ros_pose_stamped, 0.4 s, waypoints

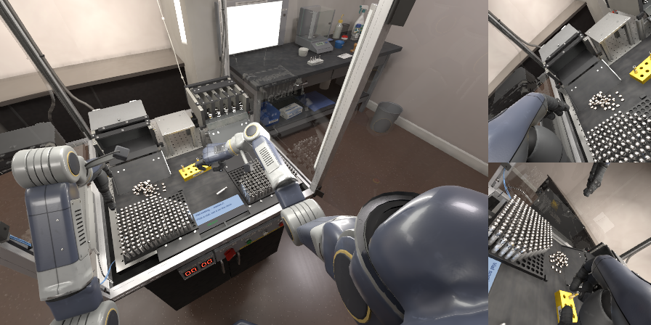R 627 -178 113, 28 22 -93, 30 90 31, 12, tips 17 27 106, 17 65 108, 6 44 74, -10 40 66, -22 39 60. L 581 114 240, 0 0 -100, -100 0 0, 96, tips 15 12 123, 21 -106 124, 4 -106 125, -13 -107 122, -28 -104 102. Camera 105 -40 708, 60 -33 -73, -48 -88 0
right_pose: {position: {x: 0.6271, y: -0.1775, z: 0.1133}, orientation: {x: 0.174, y: 0.968, z: 0.137, w: 0.118}}
right_gripper: {position: 0.0123}
right_thumb: {thumb_x: 0.0171, thumb_y: 0.0273, thumb_z: 0.1063}
right_index: {index_x: 0.0174, index_y: 0.0655, index_z: 0.1076}
right_middle: {middle_x: 0.0062, middle_y: 0.0436, middle_z: 0.0744}
right_ring: {ring_x: -0.0098, ring_y: 0.0404, ring_z: 0.0664}
right_little: {little_x: -0.0215, little_y: 0.0389, little_z: 0.0600}
left_pose: {position: {x: 0.5814, y: 0.1135, z: 0.2401}, orientation: {x: 0.707, y: -0.707, z: -0.001, w: 0.000}}
left_gripper: {position: 0.0960}
left_thumb: {thumb_x: 0.0150, thumb_y: 0.0120, thumb_z: 0.1231}
left_index: {index_x: 0.0211, index_y: -0.1057, index_z: 0.1242}
left_middle: {middle_x: 0.0040, middle_y: -0.1062, middle_z: 0.1253}
left_ring: {ring_x: -0.0126, ring_y: -0.1069, ring_z: 0.1215}
left_little: {little_x: -0.0282, little_y: -0.1044, little_z: 0.1022}

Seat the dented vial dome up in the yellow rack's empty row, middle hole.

right_pose: {position: {x: 0.6193, y: -0.1961, z: 0.1093}, orientation: {x: 0.060, y: 0.992, z: 0.047, w: 0.097}}
right_gripper: {position: 0.0097}
right_thumb: {thumb_x: 0.0174, thumb_y: 0.0289, thumb_z: 0.1059}
right_index: {index_x: 0.0173, index_y: 0.0637, index_z: 0.1070}
right_middle: {middle_x: 0.0061, middle_y: 0.0436, middle_z: 0.0729}
right_ring: {ring_x: -0.0098, ring_y: 0.0403, ring_z: 0.0657}
right_little: {little_x: -0.0214, little_y: 0.0395, little_z: 0.0590}
